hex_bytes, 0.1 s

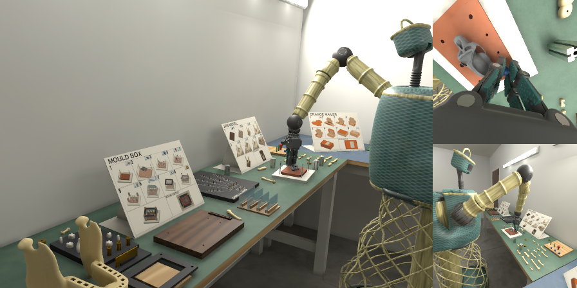R 455 564 2077, 0 100 0, -27 0 96, 10. Base. Camera 1487, 1 22 97, 100 -4 0

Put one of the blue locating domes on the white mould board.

80180481D800800800FFF800800800
